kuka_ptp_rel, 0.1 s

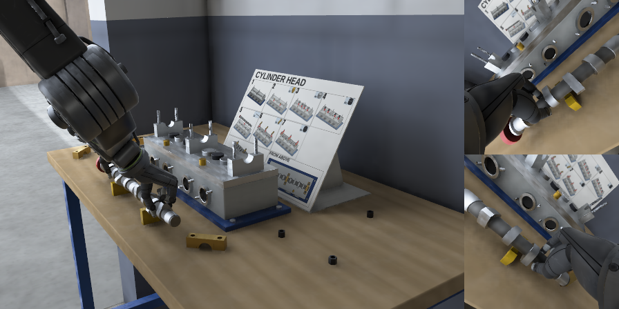R joints 29 46 -87 110 -6 -64 90, 374 -149 41, 0 -1 -100, 100 0 0, 7, tips 13 25 104, 13 50 105, 5 38 54, -8 35 48, -18 35 43. L joints 57 38 -123 110 -1 -68 116, 371 138 42, 0 0 -100, -100 -1 0, 6, tips 13 -25 104, 14 -50 105, 6 -38 53, -8 -34 49, -18 -33 44. Torso joints 930. Base. Camera 39 -1006 442, 49 82 -30, 85 -52 -3

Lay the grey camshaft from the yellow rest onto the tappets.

R: PTP_REL {A1 0.17, A2 0.41, A3 0.13, A4 0.95, A5 0.34, A6 -0.53, A7 -0.28}
R: GRIP(0.0)
L: PTP_REL {A1 0.44, A2 0.36, A3 0.09, A4 0.90, A5 0.34, A6 -0.41, A7 -0.34}
L: GRIP(0.0)
L: SET_ring({ring_x -1.0, ring_y -1.0, ring_z -0.5})
L: SET_little({little_x -0.3, little_y -0.9, little_z -1.0})
